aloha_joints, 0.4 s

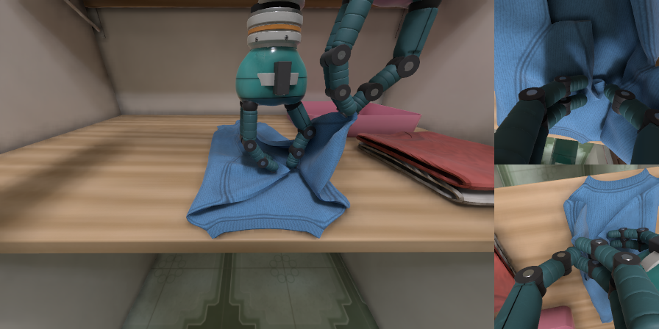R joints 110 68 -69 126 102 -83 -5, 398 -111 924, -1 12 -99, 4 99 12, 0, tips 0 -4 146, 12 7 148, -12 3 146. L joints 118 38 -89 105 -86 75 14, 425 -21 829, 0 -2 -100, 21 -98 2, 18, tips 0 40 145, 12 4 143, -12 5 142. Torso joints 396. Base. Head 2 28. Camera 188 3 950, 88 3 -47, 3 -100 0
[2.063, 0.658, -1.559, 1.825, -1.498, 1.301, 0.237, 0.15, 0.000, 0.040, 0.145, 0.012, 0.004, 0.143, -0.012, 0.005, 0.142, 1.922, 1.188, -1.205, 2.193, 1.780, -1.457, -0.084, 0.00, 0.000, -0.004, 0.146, 0.012, 0.007, 0.148, -0.012, 0.003, 0.146, 0.396, 0.000, 0.000, 0.000, 0.034, 0.489]

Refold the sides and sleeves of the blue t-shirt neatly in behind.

[2.088, 0.670, -1.536, 1.826, -1.466, 1.326, 0.228, 0.16, 0.000, 0.042, 0.145, 0.012, 0.005, 0.143, -0.012, 0.006, 0.142, 1.921, 1.188, -1.205, 2.193, 1.780, -1.457, -0.084, 0.00, 0.000, 0.005, 0.142, 0.012, -0.002, 0.144, -0.012, -0.001, 0.145, 0.396, 0.000, 0.000, 0.000, 0.033, 0.489]
